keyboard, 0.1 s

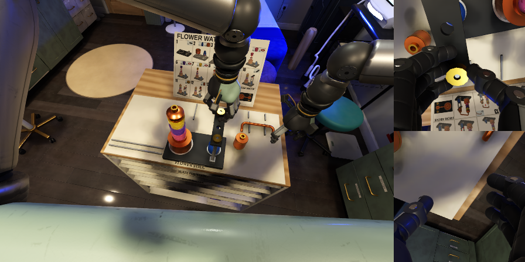R 317 524 306, 0 100 0, 92 1 38, 64, tips 0 -41 145, 23 40 146, 0 40 147, -23 40 147. L 75 434 346, 0 100 0, -89 0 45, 18, tips 0 17 144, 23 -12 144, 0 -19 146, -23 -14 145. Base. Head 3 58. Camera 1516, 0 85 53, 100 0 0

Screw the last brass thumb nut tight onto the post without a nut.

L> w1 e12 x15
